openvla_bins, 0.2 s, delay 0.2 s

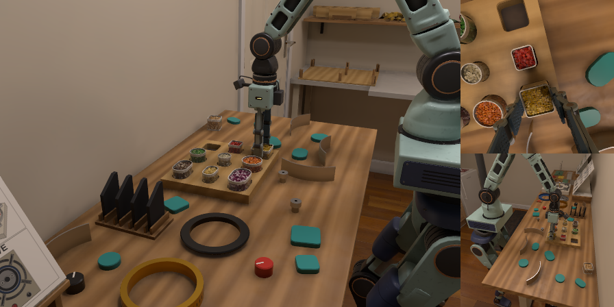R 90 -22 1134, 0 91 41, 36 -38 85, 53. Base. Camera 496, 0 -91 -41

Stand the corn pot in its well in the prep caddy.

128 128 128 128 128 128 116 128 128 128
